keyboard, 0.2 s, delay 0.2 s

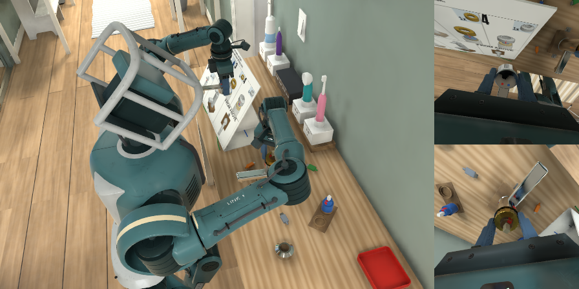R 101 920 827, 1 100 -1, -89 1 46, 48. L -44 798 1052, -1 100 0, 22 0 -98, 44. Base. Camera 1062, -6 71 70, 100 9 0

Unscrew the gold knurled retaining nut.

R> q24 x10 L> x10
